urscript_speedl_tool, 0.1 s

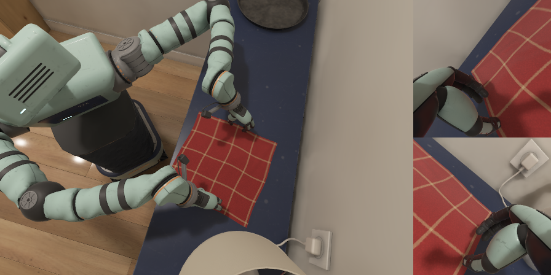R 29 678 48, 5 100 8, 91 -2 -42, 34, tips 13 16 105, 18 63 105, 4 62 105. L 132 682 287, -1 100 0, -92 -1 40, 34, tips 12 -16 104, 18 -62 105, 3 -63 105. Camera 1525, 4 94 34, 100 -4 0

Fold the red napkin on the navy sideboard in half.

speedl(in_tool([-0.007, -0.021, 0.071, 0.00, 0.00, 0.09]), a=5) # right
rq_move(147) # right
set_thumb([0.000, 0.000, 0.000]) # right
set_index([0.000, 0.000, 0.000]) # right
set_middle([0.000, 0.000, 0.000]) # right
speedl(in_tool([-0.011, -0.002, 0.071, 0.08, -0.08, 0.09]), a=5) # left
rq_move(149) # left
set_thumb([0.000, 0.000, 0.000]) # left
set_index([0.000, 0.000, 0.000]) # left
set_middle([0.000, 0.000, 0.000]) # left
